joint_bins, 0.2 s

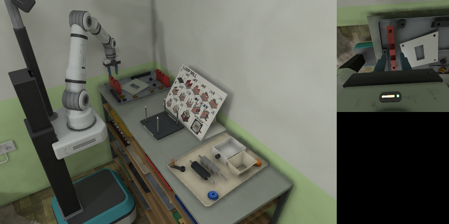R joints -43 24 110 0 45 -46, 417 337 135, 0 0 -100, 100 -2 0, 38. Torso joints 493. Base. Camera -183 -1237 1018, 45 66 -60, 83 -56 0

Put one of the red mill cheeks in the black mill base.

128 134 134 128 116 128 88 128 128 128 128
